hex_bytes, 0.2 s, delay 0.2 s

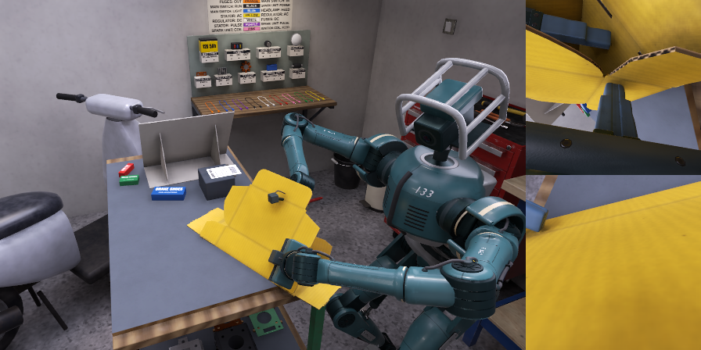R 31 716 844, -43 76 -49, -76 0 65, 104. L 38 682 754, -29 57 76, -40 65 -64, 0. Base. Camera 1596, 0 49 87, 100 -1 0

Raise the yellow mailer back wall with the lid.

8008008008008008000EC7C682D7978DE705743FF8800800800
